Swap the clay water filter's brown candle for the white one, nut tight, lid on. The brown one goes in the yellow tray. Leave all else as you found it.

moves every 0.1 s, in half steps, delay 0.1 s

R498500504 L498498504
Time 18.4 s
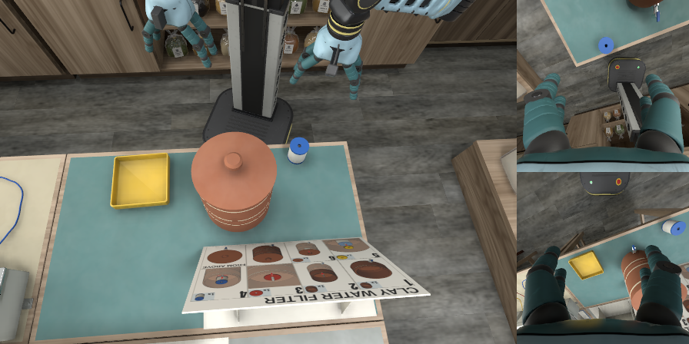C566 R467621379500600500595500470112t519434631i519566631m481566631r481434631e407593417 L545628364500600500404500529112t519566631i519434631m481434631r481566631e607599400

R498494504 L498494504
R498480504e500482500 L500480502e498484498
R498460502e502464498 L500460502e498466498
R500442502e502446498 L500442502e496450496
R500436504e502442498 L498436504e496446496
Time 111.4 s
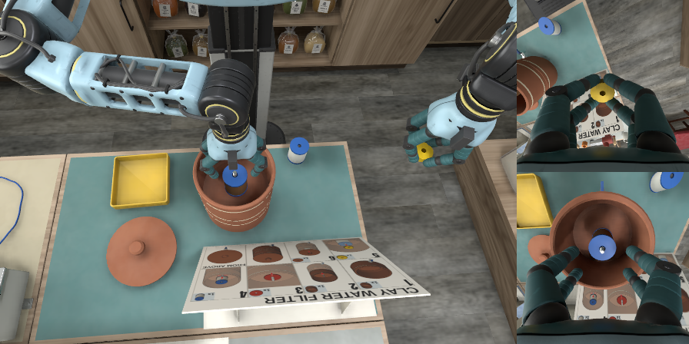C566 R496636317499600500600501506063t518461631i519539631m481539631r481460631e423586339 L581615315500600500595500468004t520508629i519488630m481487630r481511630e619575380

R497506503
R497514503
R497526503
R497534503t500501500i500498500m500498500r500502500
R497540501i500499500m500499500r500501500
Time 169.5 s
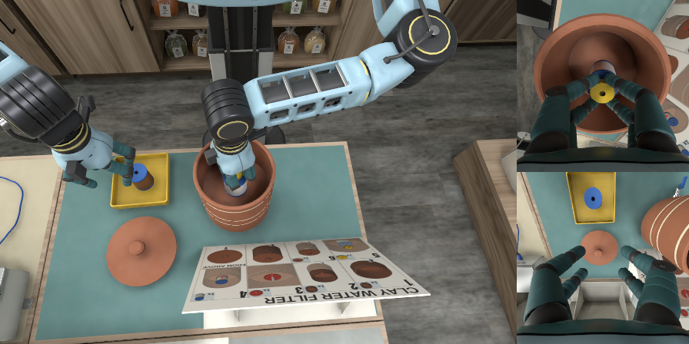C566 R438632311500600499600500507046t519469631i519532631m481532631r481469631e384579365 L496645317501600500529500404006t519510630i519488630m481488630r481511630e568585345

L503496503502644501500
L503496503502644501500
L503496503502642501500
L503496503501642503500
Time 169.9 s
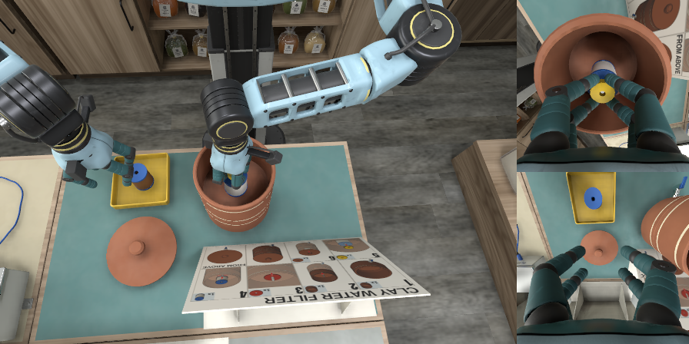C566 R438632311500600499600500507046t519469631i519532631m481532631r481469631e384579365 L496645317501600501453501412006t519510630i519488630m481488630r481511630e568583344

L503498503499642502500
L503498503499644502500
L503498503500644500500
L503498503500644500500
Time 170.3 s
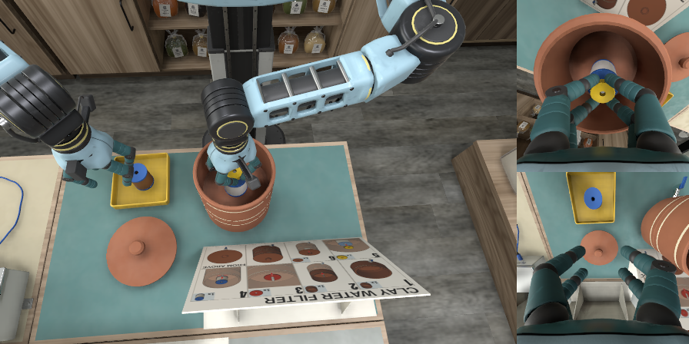C566 R438632311500600499600500507046t519469631i519532631m481532631r481469631e384579365 L496645317500600500405500470006t520510630i519488630m481488630r481511630e568581344

L504498502502642501500
L504498502502642501500
L504498502502642501500
L504498502500642500500t498492497i501514494m501513494r501485493
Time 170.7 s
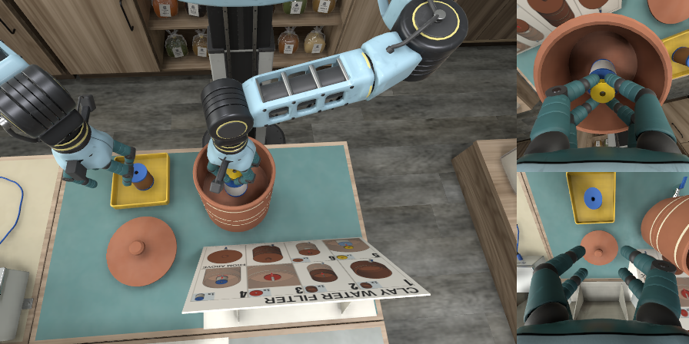C566 R438632311500600499600500507046t519469631i519532631m481532631r481469631e384579365 L496645317501600501411500546006t520510630i519488630m481488630r481511630e568580344

L504498502499644502500i501514494m501513494r501485493
L504498502500644500500i501514494m501513494r501485494
L504498502502644501500i501513494m501513494r501485493
L504498502502642501500i501513494m501513494r501485493
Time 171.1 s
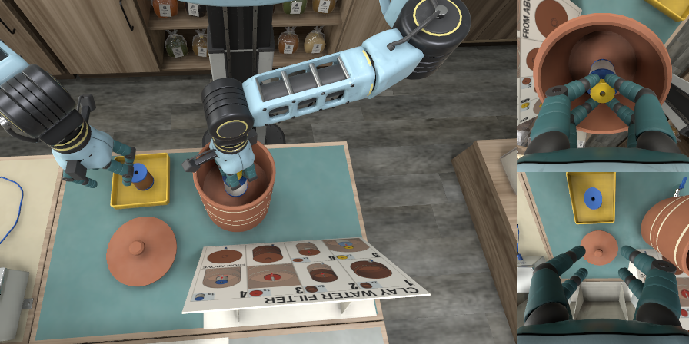C566 R438632311500600499600500507046t519469631i519532631m481532631r481469631e384579365 L496645317501600500469500595006t519510630i519488630m481488630r481511630e568578343

L504498502502642501500i501513494m501513494r501485493
L504498502500636500500i501513494m501513494r501485493
L504498502500618500500i502513494m502513494r502485493
L504498502500590500500i502513494m502513494r502485493
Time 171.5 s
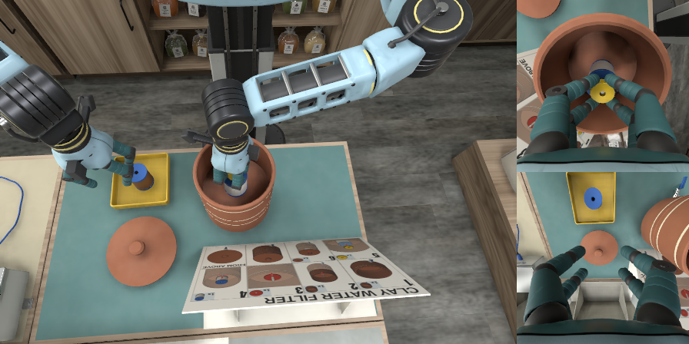C566 R438632311500600499600500507046t519469631i519532631m481532631r481469631e384579365 L496645317501600501543499590006t519510630i519488630m481488630r481511630e568577343

L504498502500556500500i502513494m502513494r502485493
Li502513494m502513494r502485493
Li502513494m502513494r502485493
Li502513494m502513494r502485493
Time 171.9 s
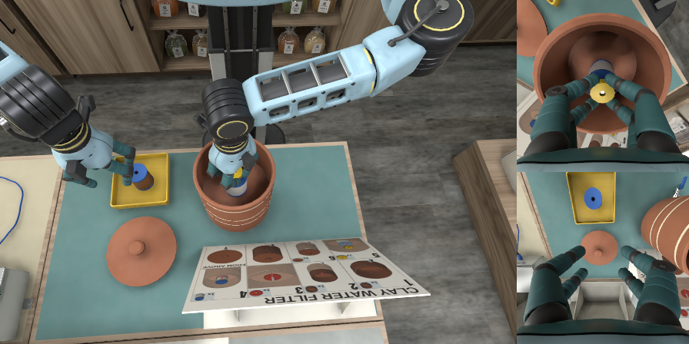C566 R438632311500600499600500507046t519469631i519532631m481532631r481469631e384579365 L496645317501600500569499572006t519510630i519488630m481488630r481511630e567577343

Li502513494m502513494r502485493
Li502513494m502513494r502485493
Li502513494m502513494r502485493
Li502513494m502513494r502485493
Li502513494m502513494r502485493
Li502513494m502513494r502485493
Lt499495498i501509497m501509497r501490496
Lt500499499i500502499m500502499r500498499
Lt500502500i500499500m500499500r500502500
Lt500503500i500497500m500497500r500503500
Lt500508500i500494500m500494500r500506500
Lt499510500i500491500m500491500r500508500
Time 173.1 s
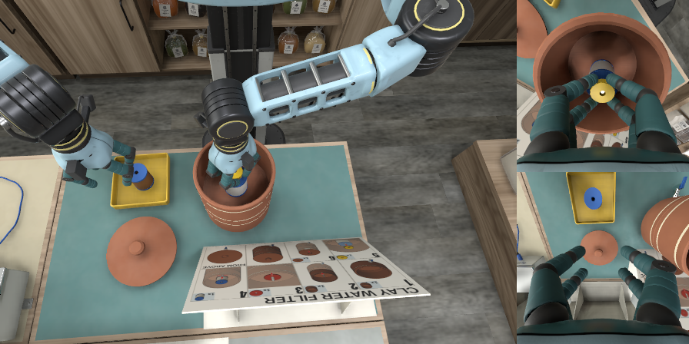C566 R438632311500600499600500507046t519469631i519532631m481532631r481469631e384579365 L497645317501600500569499572011t519513630i519485630m481485631r481514631e567577343

Lt499510500i500490500m500491500r500508500
L501498503t499504500i500495500m500497500r500504500
L501498503500494500500t500500501i500500501
L501498503500474500500
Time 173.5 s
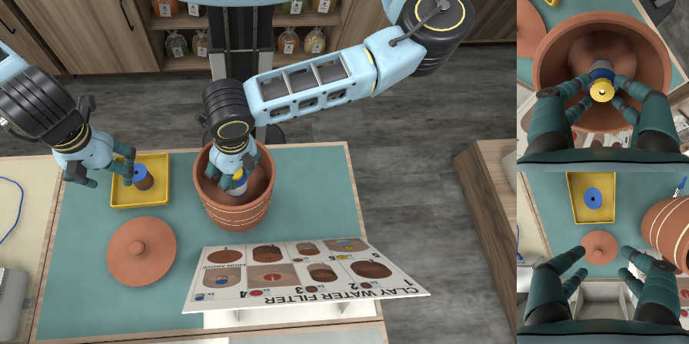C566 R438632311500600499600500507046t519469631i519532631m481532631r481469631e384579365 L497645317501600500569499572030t518523630i519476630m481477631r481522631e567577343

L501498503500448500500
L501500503500412500500i500501500
L501500503500386500500
L503500503498368499500
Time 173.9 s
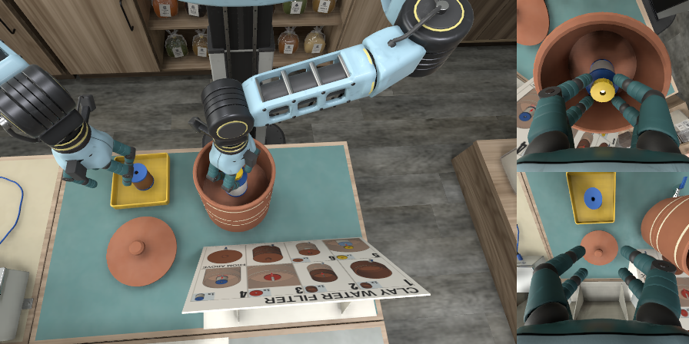C566 R438632311500600499600500507046t519469631i519532631m481532631r481469631e384579365 L497645317501600501544499590027t519521631i519478631m481478631r481522631e567577343

L503498503498362499500
L503498503498358499500
L503498503498358499500
L503500503498356499500
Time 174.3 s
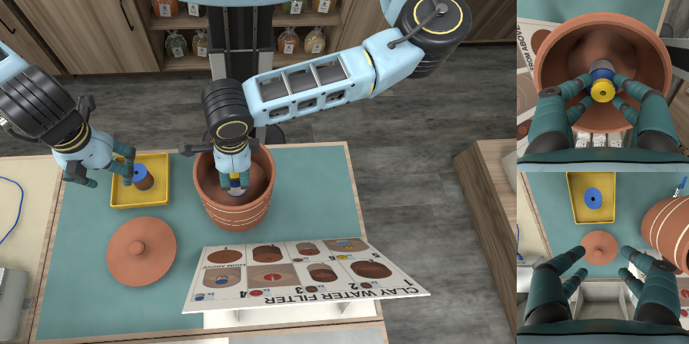C566 R438632311500600499600500507046t519469631i519532631m481532631r481469631e384579365 L497645317501600501471499596027t519521631i519478631m481478631r481522631e567578343

L503500503498356499500
L501500503498358499500
L501498503498358499500
L501498503498358499500
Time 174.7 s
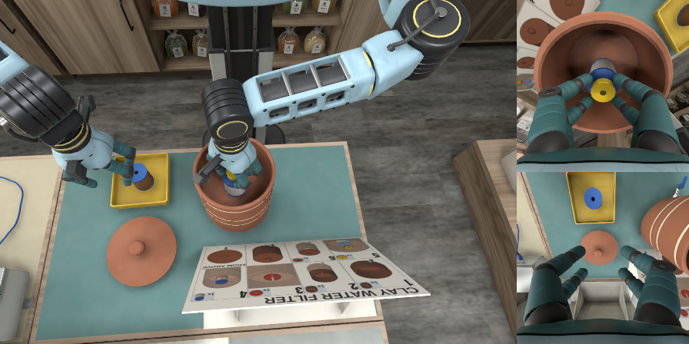C566 R438632311500600499600500507046t519469631i519532631m481532631r481469631e384579365 L497645317501600501412500548027t519521631i519478631m481478631r481522631e567580344

L503498503498358499500
L503500503498358499500
L504500502498356499500
L502500501498356499500
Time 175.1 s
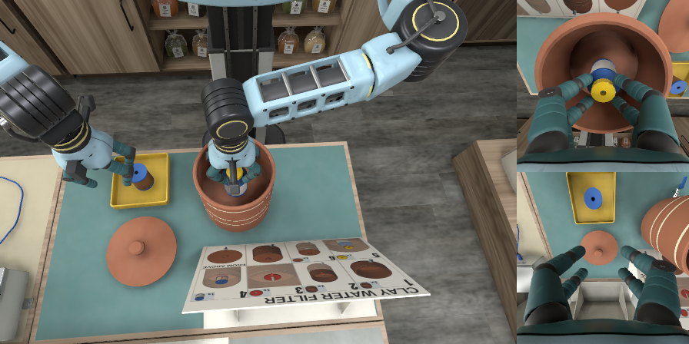C566 R438632311500600499600500507046t519469631i519532631m481532631r481469631e384579365 L497645318501600501404501473027t519521631i519478631m481478631r481522631e568581344

L502498501498356499500
L501498503498358499500
L501498503498358499500
L503500503498358499500
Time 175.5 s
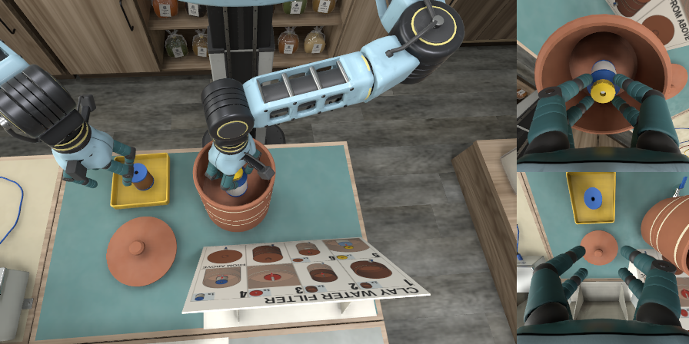C566 R438632311500600499600500507046t519469631i519532631m481532631r481469631e384579365 L497645317501600500451501413027t519521631i519478631m481478631r481522631e568583344

L501500503500358500500
L503500503499358502500
L503500503500358500500
L503498503498356499500
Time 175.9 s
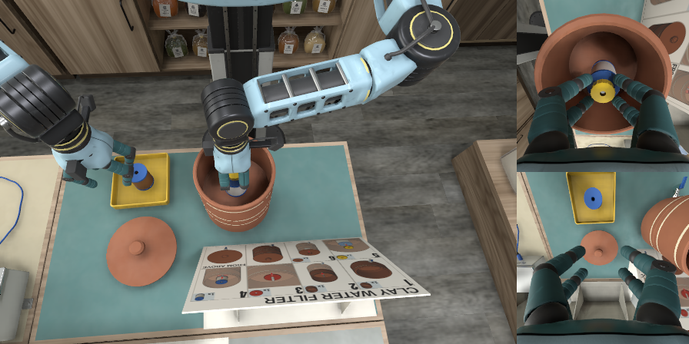C566 R438632311500600499600500507046t519469631i519532631m481532631r481469631e384579365 L496645317500600500526500403027t519521631i519478631m481478631r481522631e568585345

L501498503498356499500
L501498503498358499500
L502498501500364500500
L504500502500384500500e498520505
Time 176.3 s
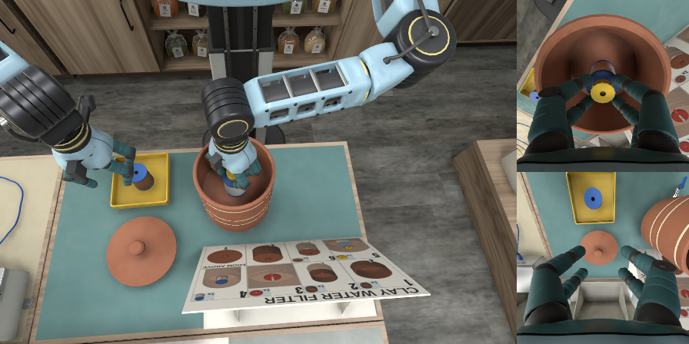C566 R438632311500600499600500507046t519469631i519532631m481532631r481469631e384579365 L496645317501600500586499449027t519521631i519478631m481478631r481522631e568588345

L504500502500410500500
L503500503500444500500
hold
L501498503
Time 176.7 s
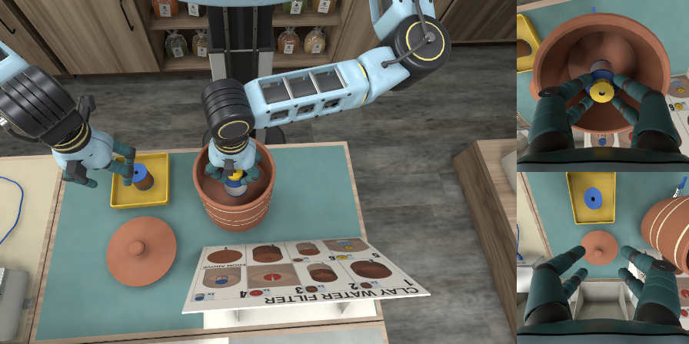C566 R438632311500600499600500507046t519469631i519532631m481532631r481469631e384579365 L497645317501600501600499495027t519521631i519478631m481478631r481522631e567590346

Lt500495500i500505500m500504501r500496501
hold
Lt500494500i500505500m500504500r500495500
Lt500495500i500505500m500505500r500494500
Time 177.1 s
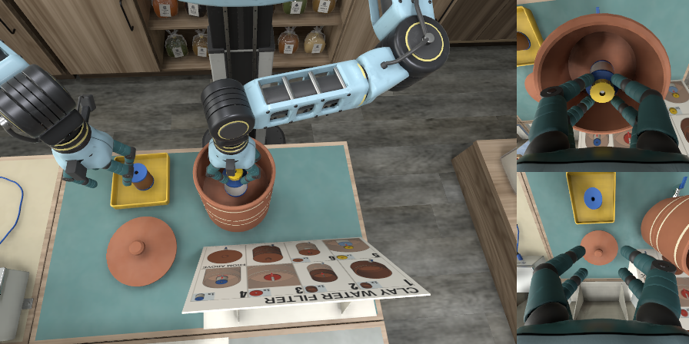C566 R438632311500600499600500507046t519469631i519532631m481532631r481469631e384579365 L496645317501600501600499497019t519517631i519482631m481481631r481519631e567590346

Lt500495500i500505500m500506500r500494500
Lt500494500i500505500r500494500
Lt500500499i500500499m500501500r500497500
Lt500496498i500507497m500506497r500494497
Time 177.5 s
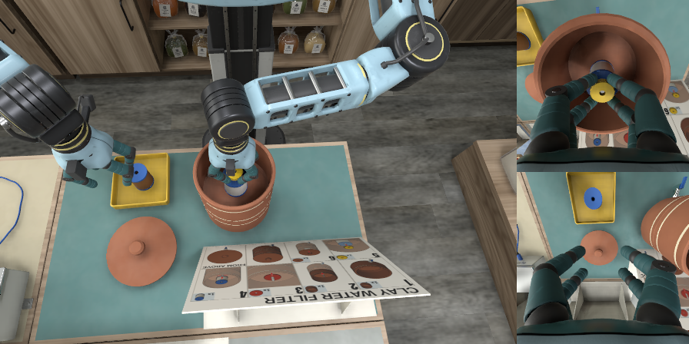C566 R438632311500600499600500507046t519469631i519532631m481532631r481469631e384579365 L497645317501600501600499497013t519513631i519485632m481485632r481514632e567590346

Lt500492496i500513494m500513494r500488494
Lt500491496i500515494m500514494r500487494
Lt500493497i500512496m500511496r500489496
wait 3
L501498503500522500500
L501498503500546500500
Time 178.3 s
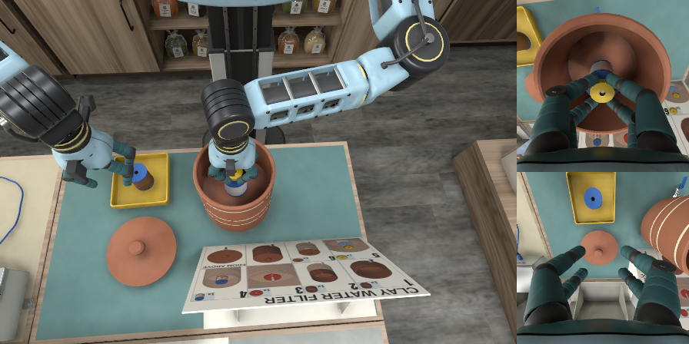C566 R438632311500600499600500507046t519469631i519532631m481532631r481469631e384579365 L496645317501600501600499497009t519512630i519486631m481487631r481512631e567590346

L503498503500582500500
L503498503499610502500
L503498503499630502500t499493498i500512495r500488495
L503498503500638500500t499492497i500514494m500512495r500486494
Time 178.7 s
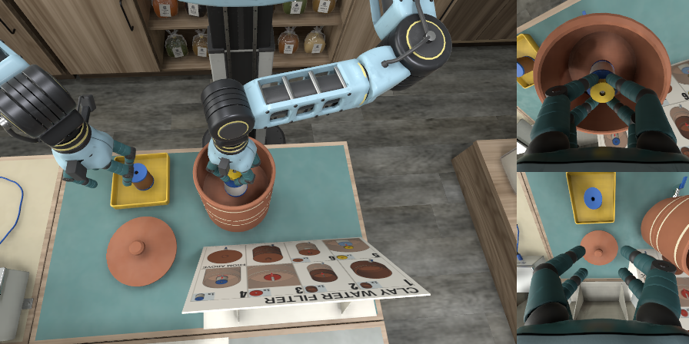C566 R438632311500600499600500507046t519469631i519532631m481532631r481469631e384579365 L496645317501600501589500455009t519512630i519486631m481487631r481513631e568588345

L503498503500642500500t499491496i500516493m500514494r500485493
L503498503500644500500m500515494r500484493
L503498503500644500500t500491496
L503498503502644501500
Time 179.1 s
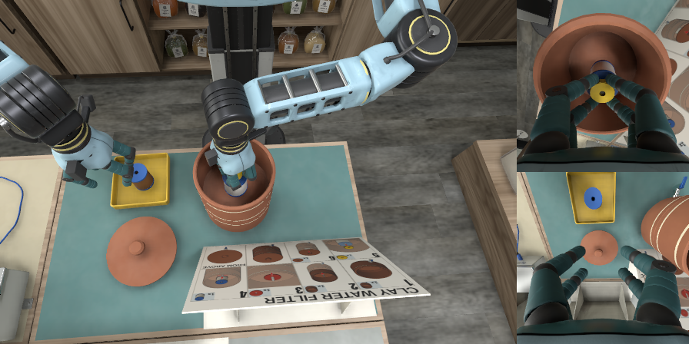C566 R438632310500600499600500507046t519469631i519532631m481532631r481469631e384579365 L496645317501600500532500405008t519511630i519487631m481487631r481512631e568586345

L503498503502642501500
L503498503500642500500
L503498503500642500500
L503498503500644500500
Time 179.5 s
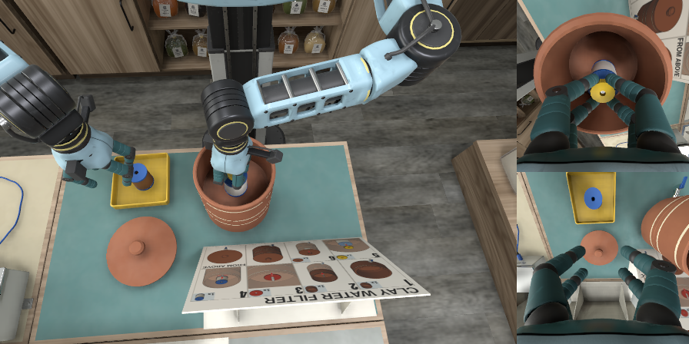C566 R438632311500600499600500507046t519469631i519532631m481532631r481469631e384579365 L496645318501600501457501410008t519511630i519487631m481489630r481512631e568583344

L504498502500644500500
L504498502502642501500
L504498502501642503500i500516493m500512495r500485493
L504498502501642503500
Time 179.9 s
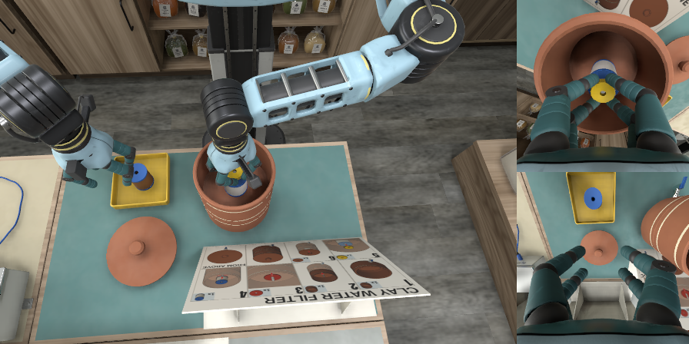C566 R438632311500600499600500507046t519469631i519532631m481532631r481469631e384579365 L497645318501600501406501466008t520511630i519487631m481489630r481512631e568581344

L504498502501644503500
L504498502500644500500
L501498503500644500500
L501498503500642500500
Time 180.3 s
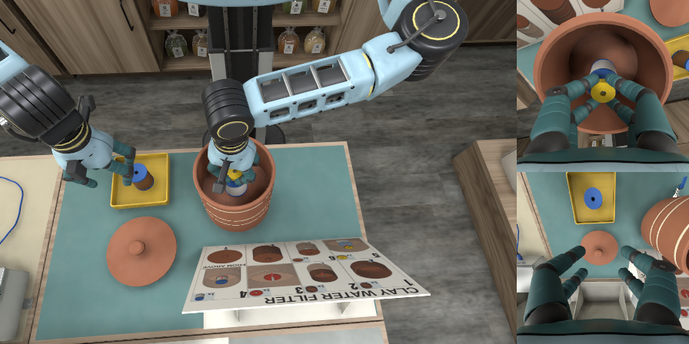C566 R438632311500600499600500507046t519469631i519532631m481532631r481469631e384579365 L497645317501600500409500542007t520511630i519487631m481489630r481512631e568580344

L501498503502642501500
L501498503502642501500
L501498503502644501500
L503498503502644501500t498492497i501516493m501512494r501484492
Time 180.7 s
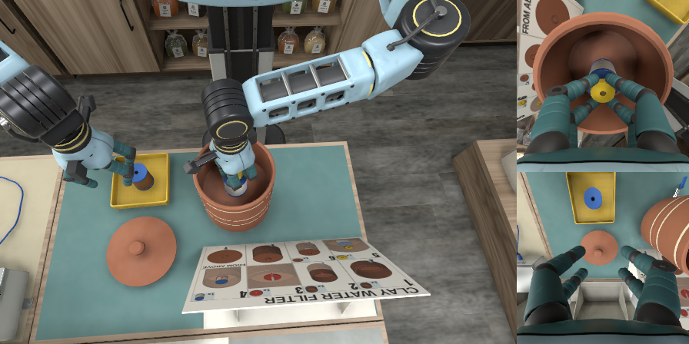C566 R438632311500600499600500507046t519469631i519532631m481532631r481469631e384579365 L497645317501600500465500594007t520511630i519487631m481489630r481512631e567578343

L503498503502644501500
L503498503502638501500
L503498503500620500500i501516493m501512494r501485493
L503498503500596500500
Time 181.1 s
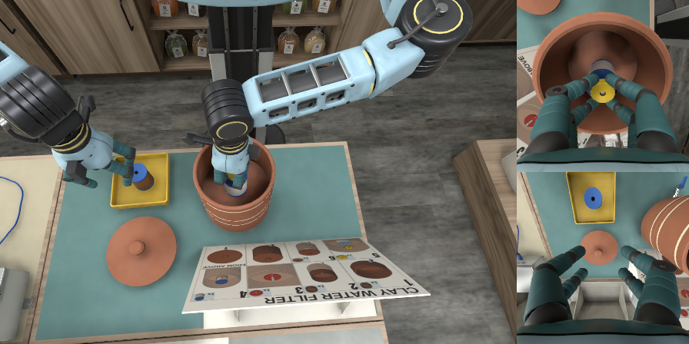C566 R438632310500600499600500507046t519469631i519532631m481532631r481469631e384579365 L497645317501600501540499592007t519511630i519487631m481489630r481511630e567577343

L503498503500562500500
hold
L501498503500514500500t499494498i501514494m501510495r501487494
Lt499495499i501511496m501508497r501490496
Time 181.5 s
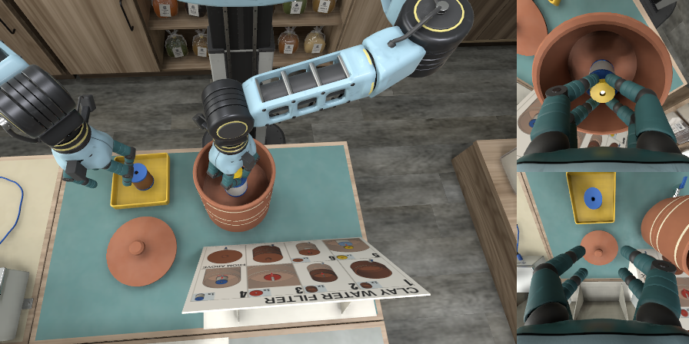C566 R438632311500600499600500507046t519469631i519532631m481532631r481469631e384579365 L496645317501600500568499573007t519511630i519487631m481488630r481511630e567577343

Li501511496m501508497r501490496
Li501511495m501508497r501490495
Li501512495m501508497r501489495
Li501512495m501508497r501489495
Li501512495m501508496r501489495
Li501512495m501508496r501489495
Lt499496499i501509497m501506498r501492497
Lt500499499i500503499m500502499r500497499
Lt500501500i500499500m500499500r500501500
Lt500503500i500497500m500497500r500503500
Lt500505500i500495500m500495500r500505500
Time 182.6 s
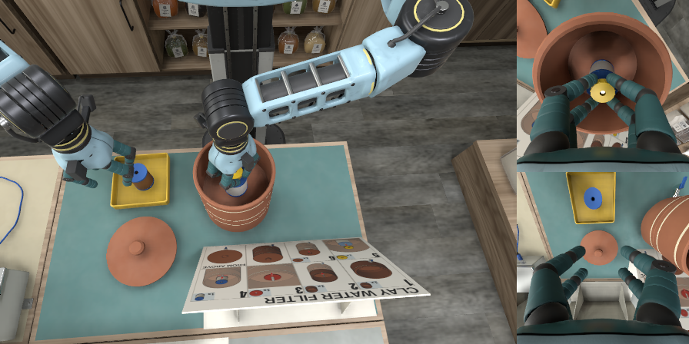C566 R438632311500600499600500507046t519469631i519532631m481532631r481469631e384579365 L496645317501600500569499572012t519513631i519485631m481486630r481514631e567577343

Lt499510500i500492500m500490500r500509500
Lt499509500i500493500m500490501r500509500
Lt499505500i500497500m500496501r500505500
L504498502500496500500t500501500r500501500
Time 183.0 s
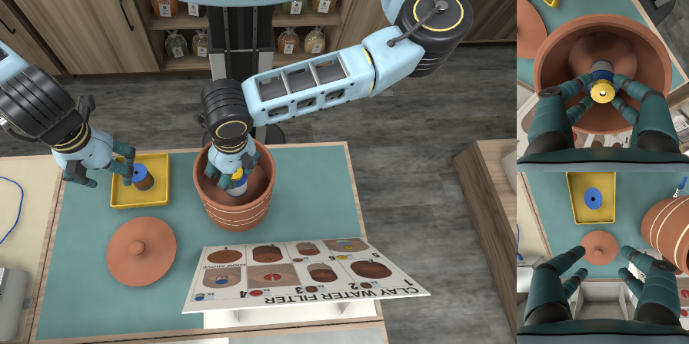C566 R438632311500600499600500507046t519469631i519532631m481532631r481469631e384579365 L496645317501600500570499572029t519522631i519478631m481477631r481522631e567577343

L504498502500478500500t500499500i500501500r500499500
L504498502500454500500m500501500
L503500503500418500500
L503500503500390500500
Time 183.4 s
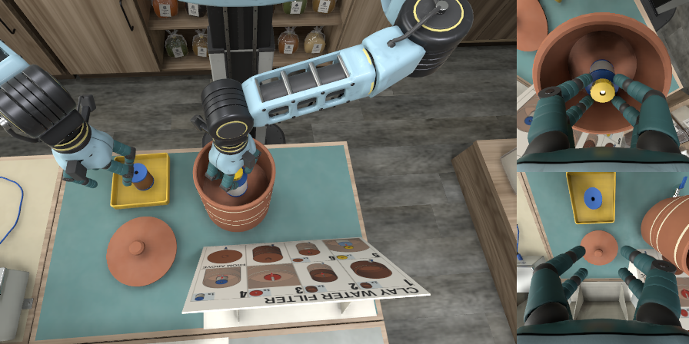C566 R438632311500600499600500507046t519469631i519532631m481532631r481469631e384579365 L497645317501600501554499584027t519522631i519478631m481478631r481522631e567577343

L501500503498370499500
L502500501498362499500
L501500503498358499500
L503498503498358499500
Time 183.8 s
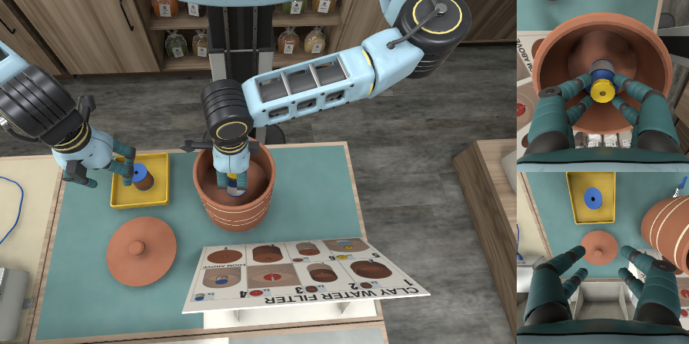C566 R438632311500600499600500507046t519469631i519532631m481532631r481469631e384579365 L497645317501600501484499599027t519521631i519478631m481478631r481522631e567578343

L503498503498358499500
L503498503498358499500
L503498503498358499500
L502500501498358499500
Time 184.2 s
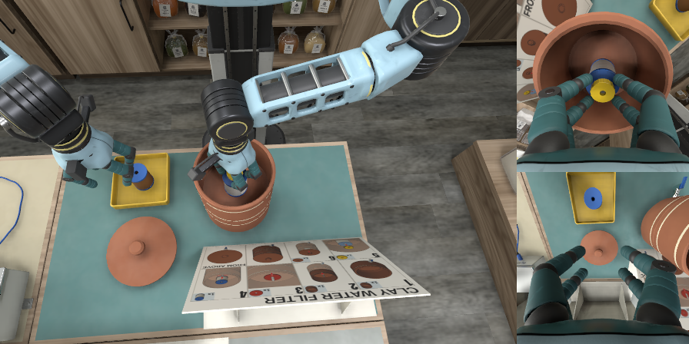C566 R438632311500600499600500507046t519469631i519532631m481532631r481469631e384579365 L497645317501600501420500560027t519521631i519478631m481478631r481522631e567580344

L502500501498358499500
L504500502498356499500
L503498503498356499500
L503498503498356499500
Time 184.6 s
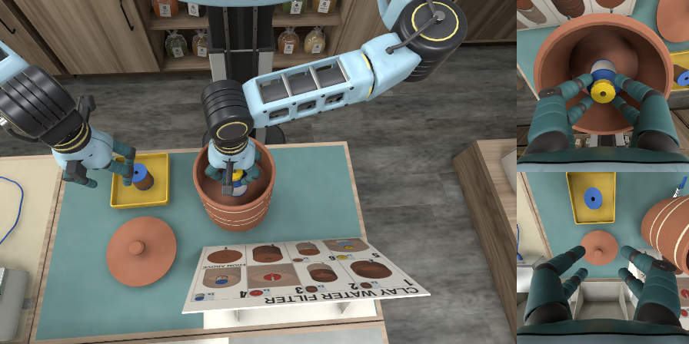C566 R438632311500600499600500507046t519469631i519532631m481532631r481469631e384579365 L497645317501600501401501486027t519521631i519478631m481478631r481522631e568581344

L503498503498358499500
L501500503498358499500
L501500503498358499500
L501500503498358499500
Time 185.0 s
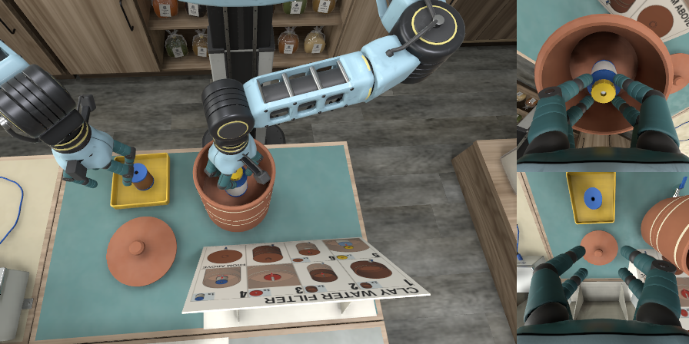C566 R438632311500600499600500507046t519469631i519532631m481532631r481469631e384579365 L497645318501600500439501420027t519521631i519478631m481478631r481521631e568583344

L503498503498358499500
L501498503500358500500
L501498503500356500500
L501500503500356500500
